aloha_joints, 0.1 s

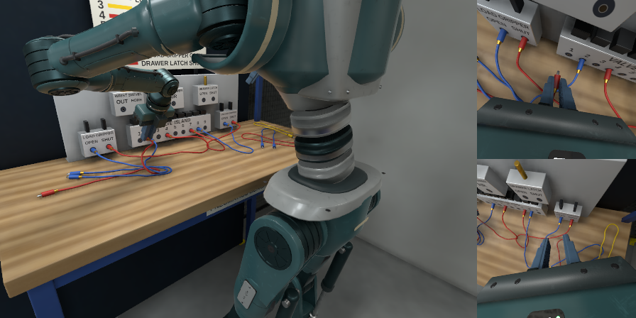R joints 50 68 -41 119 72 -73 18, 488 -277 237, 51 24 -82, 44 -90 1, 26. L joints 69 37 -91 104 38 -77 82, 527 151 78, 52 10 -85, 14 -99 -3, 11. Torso joints 485. Base. Camera -289 499 345, 68 -63 -38, -67 -74 3
[1.211, 0.641, -1.590, 1.808, 0.668, -1.341, 1.436, 0.10, 0.869, 1.186, -0.718, 2.070, 1.254, -1.274, 0.306, 0.23, 0.485, 0.000, 0.000, 0.000]

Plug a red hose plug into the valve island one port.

[1.181, 0.619, -1.608, 1.715, 0.618, -1.195, 1.344, 0.00, 0.868, 1.187, -0.718, 2.070, 1.255, -1.273, 0.305, 0.23, 0.485, 0.000, 0.000, 0.000]
